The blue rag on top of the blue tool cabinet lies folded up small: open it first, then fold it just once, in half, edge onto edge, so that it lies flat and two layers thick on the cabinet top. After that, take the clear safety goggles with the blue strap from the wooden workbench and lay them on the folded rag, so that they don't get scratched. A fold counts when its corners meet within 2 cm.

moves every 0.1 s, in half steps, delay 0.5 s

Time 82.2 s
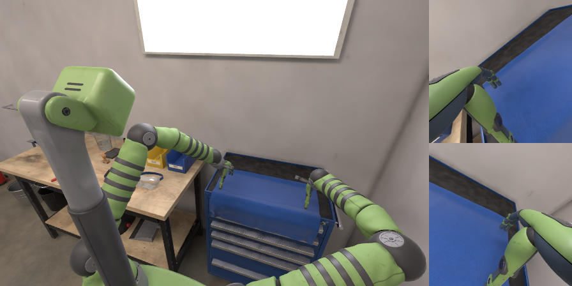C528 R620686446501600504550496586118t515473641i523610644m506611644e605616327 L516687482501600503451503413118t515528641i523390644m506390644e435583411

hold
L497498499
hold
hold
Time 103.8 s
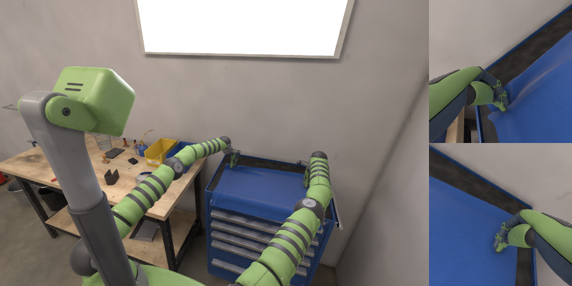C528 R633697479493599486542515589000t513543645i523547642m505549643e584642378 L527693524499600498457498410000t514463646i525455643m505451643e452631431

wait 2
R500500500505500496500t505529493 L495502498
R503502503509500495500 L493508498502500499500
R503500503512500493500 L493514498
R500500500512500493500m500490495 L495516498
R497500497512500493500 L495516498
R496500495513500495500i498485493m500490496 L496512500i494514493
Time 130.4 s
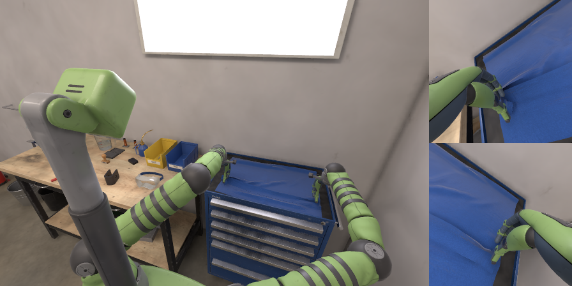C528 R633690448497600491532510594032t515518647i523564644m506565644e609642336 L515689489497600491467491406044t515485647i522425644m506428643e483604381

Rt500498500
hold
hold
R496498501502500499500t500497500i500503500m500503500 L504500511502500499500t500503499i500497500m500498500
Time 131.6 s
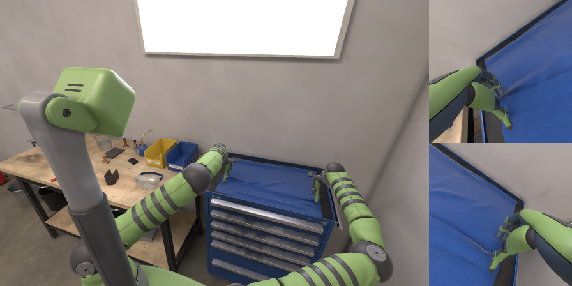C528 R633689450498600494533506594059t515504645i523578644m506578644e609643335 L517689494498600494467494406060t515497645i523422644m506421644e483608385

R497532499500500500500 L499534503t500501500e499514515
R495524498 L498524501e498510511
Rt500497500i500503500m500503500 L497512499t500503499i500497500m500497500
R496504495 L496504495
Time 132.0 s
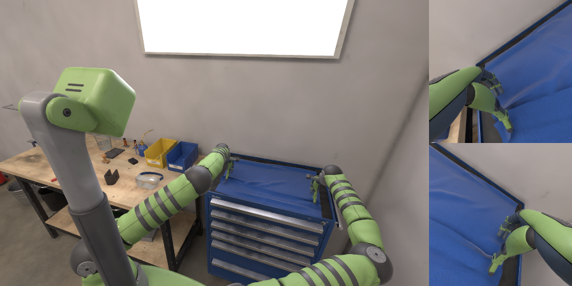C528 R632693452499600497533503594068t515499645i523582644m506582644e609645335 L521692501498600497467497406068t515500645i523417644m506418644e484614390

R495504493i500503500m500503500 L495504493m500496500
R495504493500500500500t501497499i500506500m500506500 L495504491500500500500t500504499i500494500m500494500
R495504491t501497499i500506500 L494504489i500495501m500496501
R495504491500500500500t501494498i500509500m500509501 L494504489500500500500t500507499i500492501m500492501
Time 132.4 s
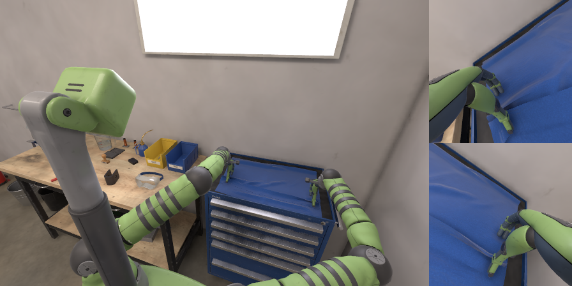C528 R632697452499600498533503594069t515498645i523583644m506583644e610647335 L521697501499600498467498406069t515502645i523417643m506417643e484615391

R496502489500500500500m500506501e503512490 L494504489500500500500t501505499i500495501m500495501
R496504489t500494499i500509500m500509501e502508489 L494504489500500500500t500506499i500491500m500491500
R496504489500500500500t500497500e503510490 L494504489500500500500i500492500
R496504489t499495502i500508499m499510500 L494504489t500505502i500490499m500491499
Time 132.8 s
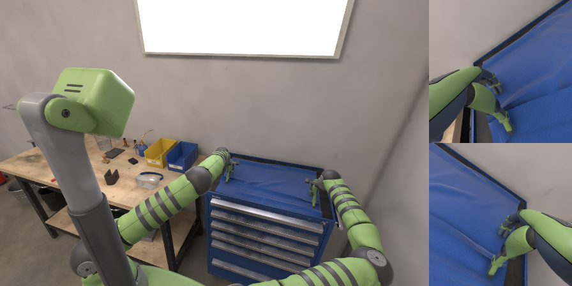C528 R632697451499600498533502594077t515495644i523587644m506587643e610647333 L521697500499600499467498406077t515505644i523413643m506412643e484614390

R495504491500500500500 L494504489500500500500i500493499m500493500
R495502491t500500501i501507500m499509501 L494504489t501501500i500492499m500493500
R496504489500500500500t500494496i500501500m500507500 L493506488t500507496i500498500m500498500
R496504489t501491495i500500501m501508500 L493506488502500499500t500510495
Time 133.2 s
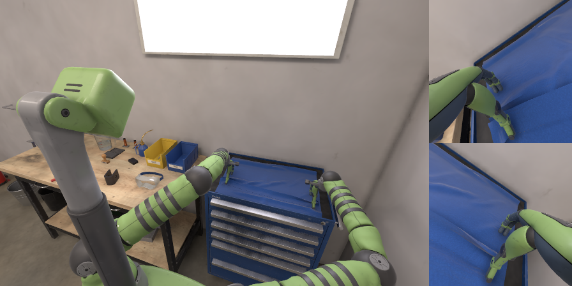C528 R631697450500600500533500595091t515489643i523596644m506595643e610648331 L520697499500600500467500406092t515511643i523405644m506404644e484613389

R496504489502500499500t500487492i500498500m501506500 L493504488t500513493i500503501m500501501
R496504489t501489496i500502500m500507500 L494504489t501507497i500499501m500498501
R496502489t500499501i500500501m500503501 L494504489500500500500t500499501i500501500m500501501
R494502489t500501504i500504501m500505501 L494504489500500500500t500497503i500496500m500497501
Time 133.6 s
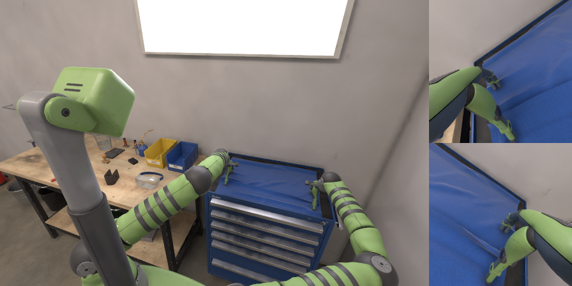C528 R631697449500600500533500595101t515487645i523604643m505603643e611648330 L520697498500600500467500406103t515515645i523396643m506397643e484612388

R494502489500500500500t500504503i500500501m500500501 L493504488t500497503i500501500m500501501
R494502489t500499501i500505500m500504501 L493504488t500501501i500495500m500496501
R496504489t500495499i500505500 L493504488500500500500t500504499m500496500
Rt500494498 Lt500505498m499496500
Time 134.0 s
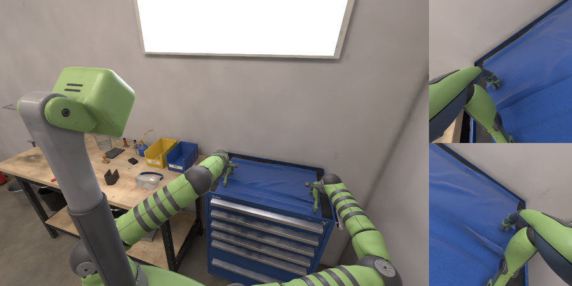C528 R631697447500600502533498595117t515475640i523604643m506609643e611648327 L520697497500600501467501406114t515525640i523396644m506395643e484610386

Rt500495498i500501500m500501500 Lt500506498m499497500
Ri500499500m500499500
Rt501495498m500498500 Lt501503498m500498500
Rm500497500 Lt500499500
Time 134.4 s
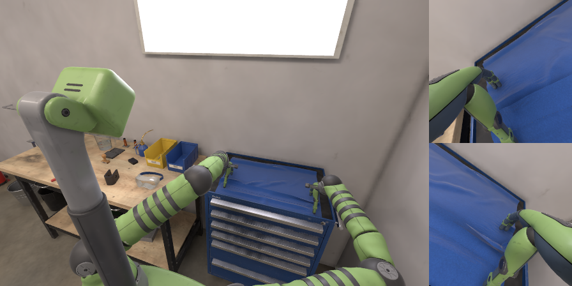C528 R630697446501600502532498595118t515476642i523609644m506613644e612648325 L519697495500600502467502406116t515523643i523392644m506391644e484609385

Lt500498501
Rm500497500
Rm499497501 Lm500500501
Rt500500499i499499499m499497501 Lt500498501
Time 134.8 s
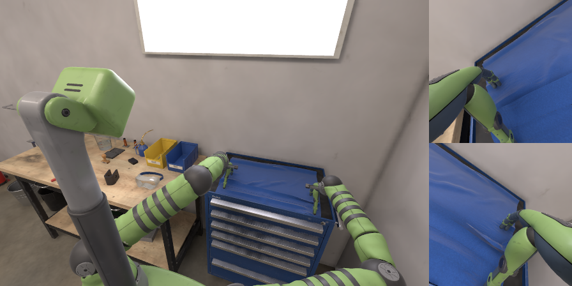C528 R630697445501600502532498595118t515472641i523610644m506613643e612648325 L519697495500600503467503406118t515529640i523391644m506389643e484609384

Rt500501500m499497501
R497498497m500496501 L496498500
R497482497t500501501 L495482498m500501500
R499460503500502500500t500505502i501497500m500492501 L497462503t500497501i500502500m500504500
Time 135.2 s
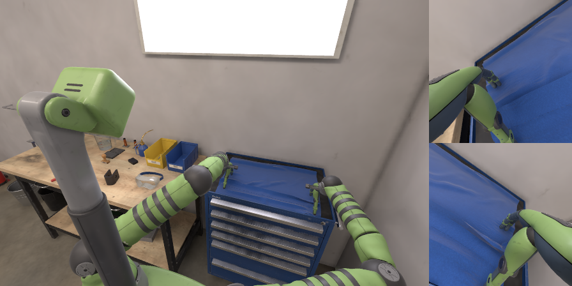C528 R630697445501600502532498595118t515471640i523610644m506611643e612648325 L519697495500600503467503406118t515528641i523391644m506389644e484609384

R503436520504504499500t500503502i501498501e494480519 L502438516503502497500t500493503i500506501m500503500
R508424544511506494500t500504502i500496501m500497500 L511426534511506494500t500481505i499515501m500508500
R519436578518508491500 L520436563518508491500t500499501i500501500m501500500
R526452603524510489500t499505501i500496500m500498500e482502575 L528452586524512489500t500500499i500500499m500504500
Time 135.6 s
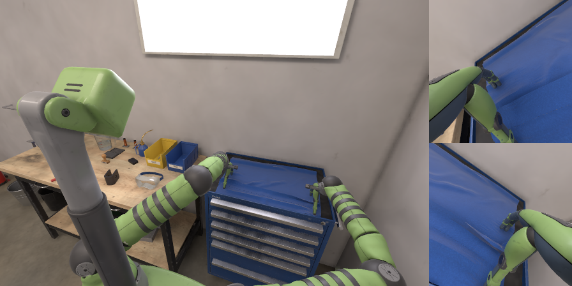C528 R630697445501600502532498595118t516472641i522609643m506609644e612647325 L519697495500600502467502406118t515527641i523391644m506389644e484609384

R533464620525512488500t499503501i500498500m500499499e475512591 L533466599525512488500m500503499
R535470626527512487500t500499500i500501500m500500499e470518595 L535470604527514487500t500503499i500504500m500504500
R534470624529514487500t500503500i500496500m500497500e466514596 L536470602529514487500t500499500i500501500m500501500
R534472622531514486500t500506501m500498500e462518596 L534472601531512486500t500493502i500505501m500502501
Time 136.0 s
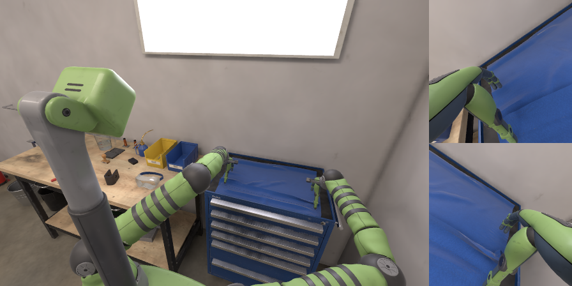C528 R632687451503600506535493593112t516477643i523605644m506604644e611644329 L521687500503600507465507407101t515514645i523401645m506396644e482606385

R533472620532512483500t500498499i500500499m500499500e457520595 L536474600532512483500t500498500i500503500m500504500
R534476618534510483500t500501499i500498500m500495500e453526597 L533478599532510483500t500498499i500505500m500505500
R532482612536508482500t500501499i500495500e452530593 L532482597536510482500i500504500m500505500
R528488603536506482500t500505502m500495500 L527490588534506483500t500498502i500504500m500505500e437548593
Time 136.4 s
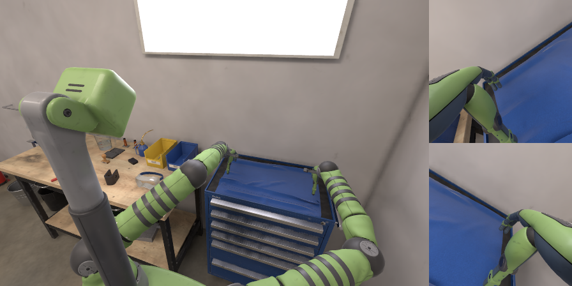C528 R638682472510598520540478589108t515479643i523603644m506602643e606645344 L527682517510597520459522411106t515520643i523400644m506398644e478610397

R522494579530504484500i500495500m500495500 L519494572530504484500t500497501i500504500m500505500
R515496556525502486500i500495500m500495500 L512496553523502487500t500497500m500504500
R511500541519502488500t500505499 L507494540519500488500t500495498
R509502535517502489500t500506502i500497500m500499500 L506494534517500489500t500496502i500506500m500505500
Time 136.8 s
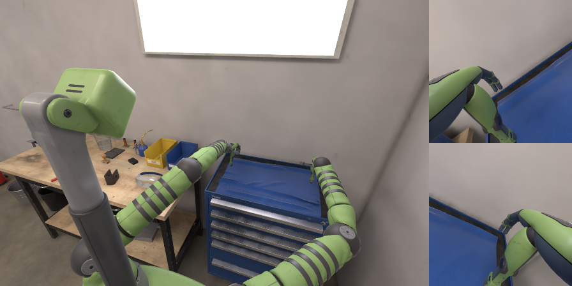C528 R645678492519591536543459581100t515483643i523599644m506597644e600648359 L534678534519591536456541420096t515515643i523405644m506403644e472617409

R509502541519502488500t500502498i500498500m500498500 L510500539520500486500t500501500i500502500m500503500
R510506550525500486500t500502498i500497500m500497500 L511504547524500484500t500495498i500502500
R508518548525500486500t500503497i500495500m500495500 L510516548524500484500i500502500m500503500
R505538535517500489500t500505499 L503532537519500488500t500496498
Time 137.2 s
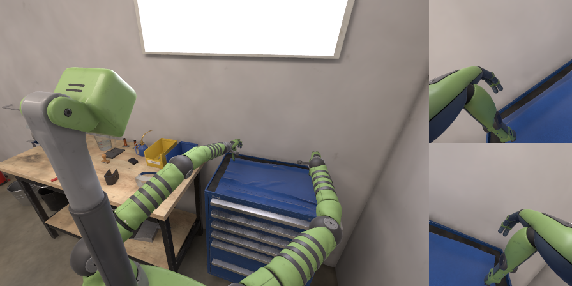C528 R649677504526583548541445573090t515487645i523592644m506592644e594652367 L538678545526584548458555427090t515514645i523409644m506408644e461622422

R499550515509500495500t500508501i500495500m500495500 L497548516508500493500t500493501i500505500m500505500
R497552497500500500500t500503501m500498500 L492552497499500498500t500496501
R491546488493500503500t500510503i500492499m500495499 L491546482493500503500t500492502i500505500m500505500
R490538480489500506500t500503501i500497500m501496500 L488542475489500506500t500496501
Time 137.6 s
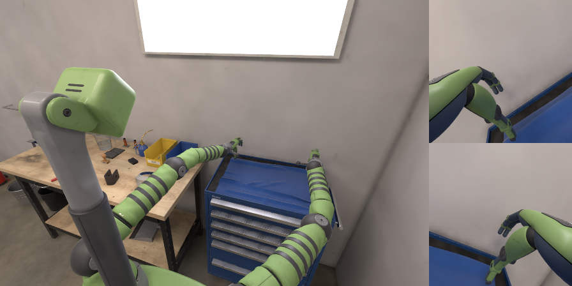C528 R651678512532575558537434566084t515489643i523588644m506588644e588656374 L540678553531575558463566434083t515510644i523412644m506412644e454633431

R487532477486500508500t500503500i500495500m501495500 L488534468486502508500t500496501i500505500m500505500
R487524471482500509500t500502500m500496501 L487528464482502509500t500497500
R488514468478500510500t500503500i500495500m500495500 L487518464480500510500i501505500m500505500
R488508468479500512500t500504500e510486492 L487512464481500512500t500497500
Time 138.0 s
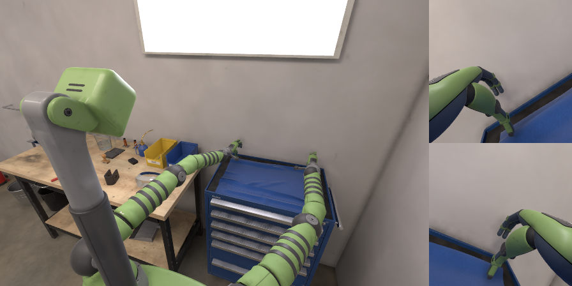C528 R652686514533573559536432564072t515496645i523582644m506584644e585661377 L540686555533573559464568436072t515504644i523417644m506417644e453642433

R487508471479500512500t499503500 L487510466481500512500i500501500m500501500
R489506472483500511500t499505501i500496500m500497500 L486512473485500510500t500494501i499505499m500503499e561480453
R489504476484500508500t499500500i501500500m500499500 L487514477486500508500t500500499i500501500m500501500e572500447
R492502479488500507500i500501500 L490504480489500506500t500503499e574514446
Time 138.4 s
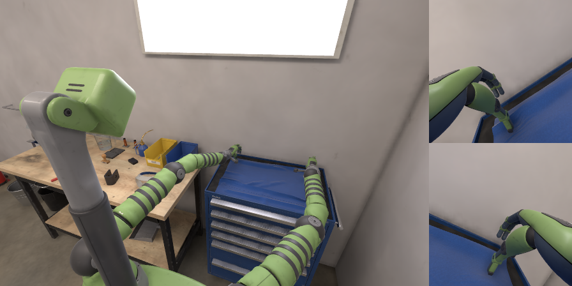C528 R651691510530580553539440570060t516503646i523577644m506578644e588660374 L539691550530580553461560431060t515497646i523422644m506422644e453636432

R492500484487500505500t500495499m500501500 L493498481489500506500t500508498m500499500e560518456
R492500486489500504500 L494496483491500505500t500509499i500499500e545518466
R493502481488500507500t500494498 L492498479488498507500t500509499
R490502474482500509500 L489502472484498508500t500507499
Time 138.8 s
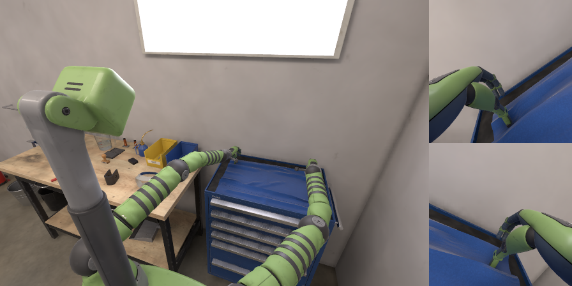C528 R649693506524587544542450575049t515510647i523573644m506574644e590658373 L537693545525586545458551425046t515487647i523427644m506426644e461631425

R489504466479500512500t499494498 L488506464477500513500
R487504460475500514500 L485506461475500514500
R484506459473500514500 L484508459474500516500
R484506459472500515500t499494499 L484508457474498516500t499503499
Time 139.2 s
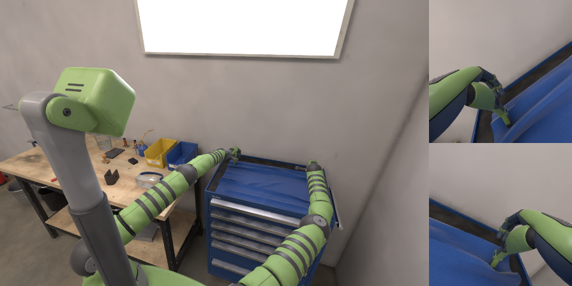C528 R648693503521590538544457579052t515508646i523575644m506575644e590656373 L536693543522589540456545423053t515493646i523425644m506425644e469632419

R484506457473500514500 L483510455472498517500t499502499
R485508454473500514500 L483510455472498515500
R484508453473500514500t500496499 L481510456472500515500
R485508454475500514500 L483508455473500514500t500502499
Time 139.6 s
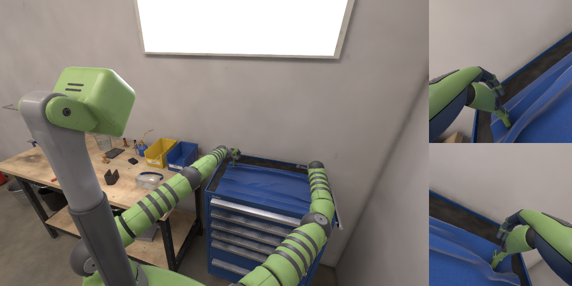C528 R646694497514595526547470583052t515508646i523575644m506575644e590653372 L534694537516595528453532418056t515496646i523425644m506425644e472633416

R486508456477500513500t500498499 L483508460475500514500
R487508460478500510500 L487508464477500513500t500502499
R488506464480500510500t499499499 L486508469479500512500
R489506470484500508500 L488508475481500512500
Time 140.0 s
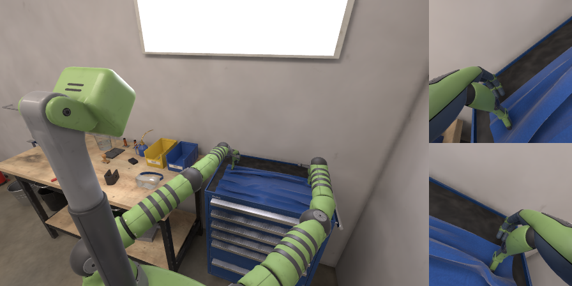C528 R643695490506599512548487587056t515504645i523575644m506575644e589650374 L532695529507599513452515414055t515495646i523425644m506425644e473633415

R491504476488500507500 L490506478486500508500
Rt499498499
R496504489 Lt500502499
Ri500498500 Lt500501500
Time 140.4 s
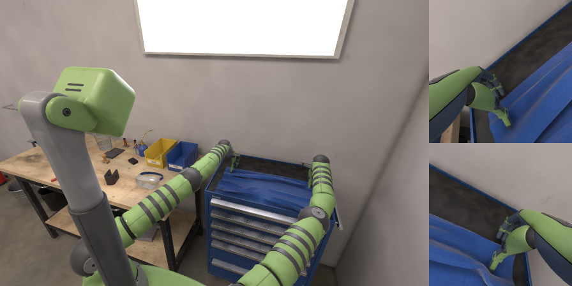C528 R641697483499600499548501587055t515505646i523575644m506575644e587648376 L530696523500600500451500413054t515494646i523425644m506425644e472635417

Rt500499500 Lt499500500i500502500
Rt501500500i500497501 Lt499500500i500503500
Rt500502500m500498500 Lt500498500m500502500
Rt500505500i500495500m500495500 Lt501495500i500505500m500505500
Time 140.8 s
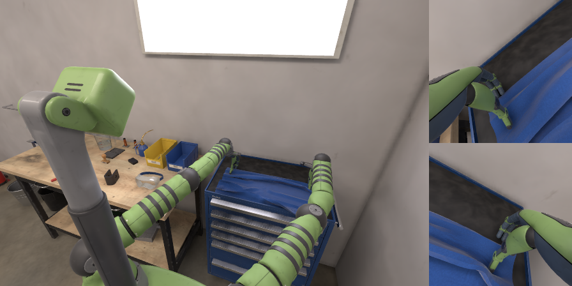C528 R640697480496600494548507587055t515506646i523577643m506575644e586647377 L529696520497600494452494413055t515494646i523423644m506425644e470636419

Rt500505501i500494500
Rt500505500m500495500 Lt500495500i500505500m500505500
Rt500505500i500495500m500495500 Lt500495500i500505500m500505500
Ri500495500m500495500 Lt500495500m500505500
Rt500505500i500495500m500495500 Lt500495500i500505500m500505500
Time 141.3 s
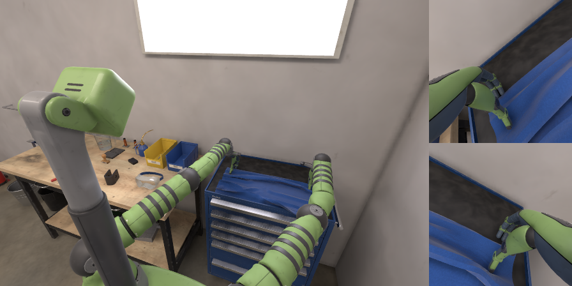C528 R640697480496600495548507587054t515507646i523577644m506574644e587647376 L529697520497600494452494413053t514493646i523424644m506426644e470636418

Rt500505500i500495500m500495500 Lt500495500i500504500m500505500
Rt500505500i500495500m500495500 Lt500495500i500504500m500505500
Rt500505500i500495500m500495500 Lt500495500i500504500m500505500
Rt500505500i500495500m500495500 Lt500495500i500504500m500505500
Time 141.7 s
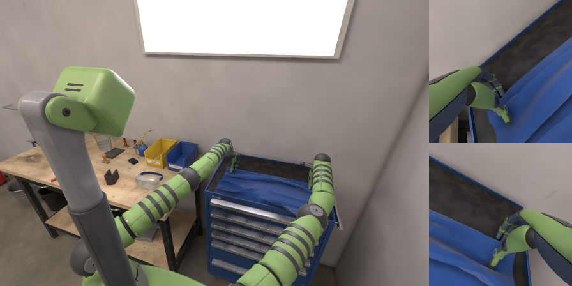C528 R640697480496600494548507587041t515514646i523572644m506568644e587647376 L529697520497600494452493413040t515485646i523428643m506432644e470636419

Rt500505500i500495500m500495500 L497504499t500495500i500504500m500505500
Rt500505500i500495500m500495500 L497504499500500500500t500495500i500504500m500505500
Rt500505500i500495500m500495500 Lt500495500i500504500m500505500
Rt500505500i500495500m500495500 Lt500495500i500504500m500505500
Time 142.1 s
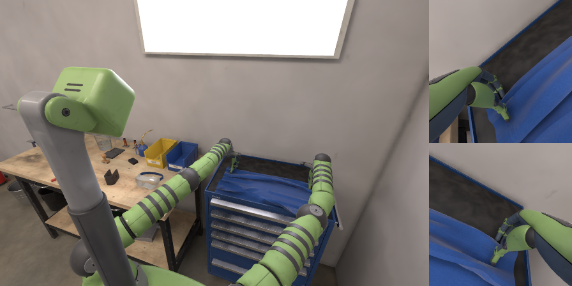C528 R640697480496600494548507587030t515518647i523566644m506561644e586647376 L529697520496600494451493413030t515481647i523433643m506439644e470636419

Rt500505500i500495500m500495500 Lt501500500i500504500m500505500
Rt500505500i500495500m500495500 Li500504500m500506499
Rt500505500i500495500m500495500 Li500504500m500506499
Rt500501500i500495500m500495500 Li500504500m500506499
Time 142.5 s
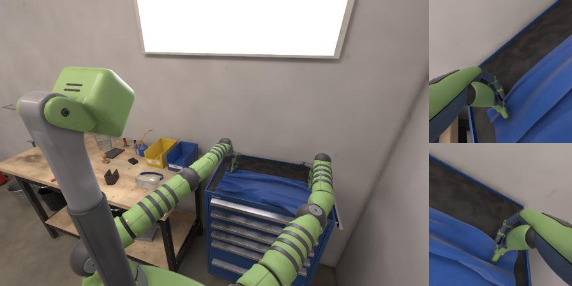C528 R640697479496600493548508587021t515522647i523560644m506555644e586647377 L529697520496600493451492413022t515478647i523438643m506444644e470637419

Ri500495500m500494500 Li500504500m500505500
Rt500499500i500495500m500494500 Li500505500m500506500
Ri500494500m500494499 Li500505500m500506499
Ri499494500 Li500505500m500503499
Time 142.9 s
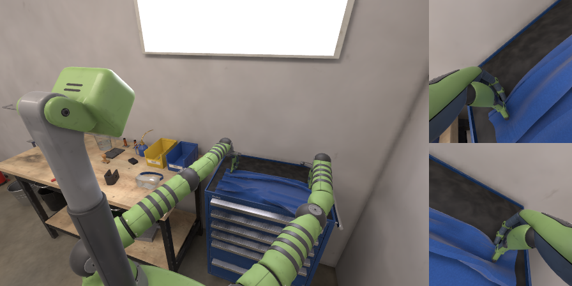C528 R640697479496600493548508587012t515524646i524554644m506549644e586647377 L529697520496600493452492413017t515478647i523443643m506450644e470637419

Ri499494500 Lt499500500i500505500m500500499
Rt501510500i498495497m499495497 Li500505500m500500499
Rt501522499i497489493m499491495 Li499506500
Rt502534497i495485490m499488493 Li499507500
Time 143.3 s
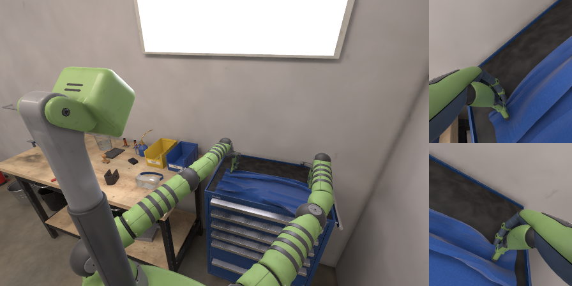C528 R640697480496600493548508587008t515523647i524548644m506544645e586647377 L529697520496600493452492413013t515479647i523448644m506454645e470637419

L496504500t500495500i499504498m500502499
Lt501483500i497509495m500506497
Ri496485492 Lt502471499i495514491m500509495
Lt502467498i495516491m499510495
